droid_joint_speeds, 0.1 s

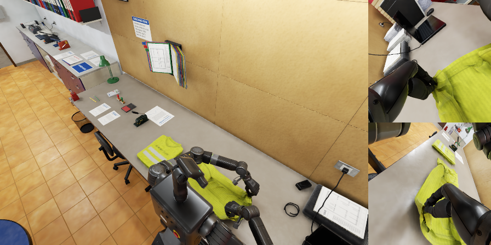R joints 24 63 -42 137 79 -64 -31, 254 -153 97, 0 0 -100, 4 100 0, 0, tips 15 41 125, 22 52 126, 6 53 126, -13 47 122, -27 49 109. L joints 75 0 -85 68 86 -53 -26, 458 -176 99, 0 0 -100, -3 100 0, 0, tips 15 -39 123, 22 -49 125, 4 -47 125, -12 -47 121, -28 -49 109. Torso joints 282. Base. Camera -244 -351 1359, 49 55 -68, 71 -70 -6

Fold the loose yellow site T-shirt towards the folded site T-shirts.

[0.02, -0.01, 0.00, 0.01, 0.01, -0.02, 0.02, 1.00, 0.000, 0.000, 0.000, 0.000, 0.000, 0.000, 0.000, 0.000, 0.000, 0.000, 0.000, 0.000, 0.000, 0.000, 0.000, 0.01, 0.03, 0.01, 0.03, 0.00, -0.01, 0.01, 1.00, 0.000, 0.000, 0.000, 0.000, 0.000, 0.000, 0.000, 0.000, 0.000, 0.000, 0.000, 0.000, 0.000, 0.000, 0.000, 0.000, 0.000, 0.000, 0.00]
